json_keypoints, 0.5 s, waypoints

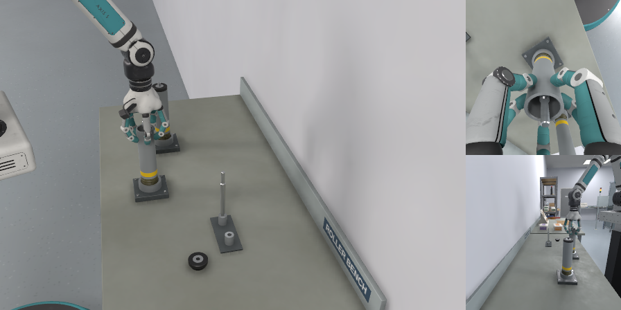R 472 3 197, 0 1 -100, 25 97 1, 42, tips 0 -29 146, 28 -8 145, 18 23 146, -17 24 145, -27 -9 145. Base. Camera 60 -1098 883, 45 71 -54, 85 -53 2
{"arm": {"points": [471.6, 1.4, 317.1, 464.4, -27.6, 196.8, 479.7, 32.8, 197.5], "thumb": [0.0, -28.5, 145.6], "index": [27.8, -8.2, 145.1], "middle": [17.9, 23.4, 145.5], "ring": [-17.2, 23.8, 145.4], "little": [-26.8, -8.5, 144.9]}, "base": [0.0, 0.0, 0.000]}

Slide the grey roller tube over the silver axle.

{"arm": {"points": [471.8, 2.8, 318.0, 464.1, -29.1, 197.9, 479.6, 35.0, 198.0], "thumb": [0.0, -31.1, 145.1], "index": [30.0, -8.8, 145.0], "middle": [19.2, 25.0, 145.8], "ring": [-17.8, 25.0, 145.6], "little": [-27.7, -9.0, 144.5]}}
